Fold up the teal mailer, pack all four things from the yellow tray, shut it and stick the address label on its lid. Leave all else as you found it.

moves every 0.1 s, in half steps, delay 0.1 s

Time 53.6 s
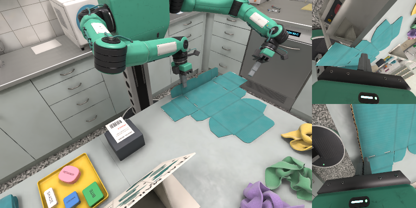C543 R524646436512597480552477418003e456565382 L607638436443570457487441420000e618590551

R500498502500492500500 L529502493504482528500
R500498502500490500500 L531506491505482530500
R502498500500492498500 L531508491505482530500
R504500499500492500500 L531508489506484527500
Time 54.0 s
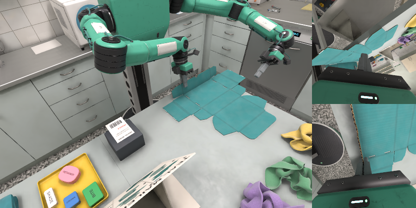C543 R525646436513597481557477422003e457565382 L614639435435558452511444418000e617594548

R504500499500492500500 L528510487506484527500
R504498499500490500500 L524510486504482528500
R506498497500492500500 L520510485504482528500
R504498497500494500500 L516510485504482528500
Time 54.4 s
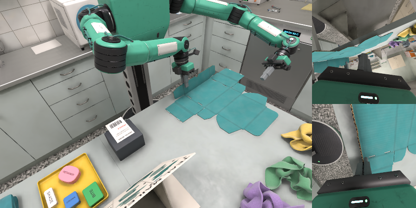C543 R526646435514597481562477425003e457565382 L621641432430546445532452418000e616598544

R502500498500494500500 L512512486504484528500
L510514486504484528500
R498498500 L506518487507486529500
L504522489507486529500
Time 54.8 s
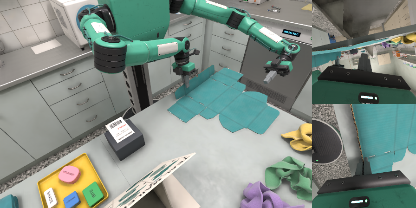C543 R527646435515597482565477427003e456565382 L624645429428533438551465422000e614603540

L502528488505488530500
L500534490505488530500
L500538490507486529500
L501540494507486529500
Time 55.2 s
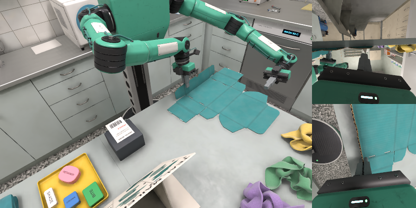C543 R527646435514597482565477427003e456565382 L625652426428519433564482426000e611610534

L501540496505488530500
L501536496504490524500
L499526496503494518500
L497510496502496510500
